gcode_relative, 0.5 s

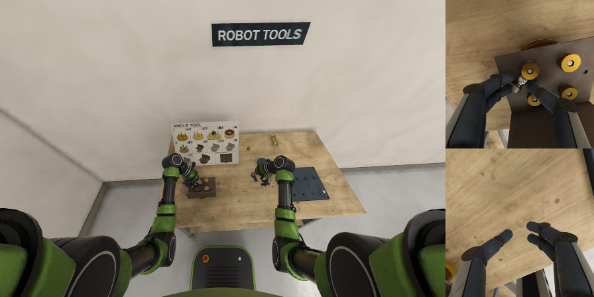R 502 -218 78, 0 0 -100, -40 -92 0, 23, tips 0 -20 146, 12 20 147, -12 20 147. L 482 171 68, 0 0 -100, -20 -98 0, 20, tips 0 19 145, 12 -18 146, -12 -20 147. Base. Head 0 52. Camera 109 0 887, 62 0 -78, 0 -100 0

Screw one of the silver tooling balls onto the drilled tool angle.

T1 G91 G1 X0.0 Y0.0 Z0.0 A0.0 B0.0 C0.0 S22.6
T2 G91 G1 X-0.1 Y3.2 Z0.7 A0.0 B0.0 C0.0 S21.0
T2 M100 (index) 0.0 -0.9 -0.1
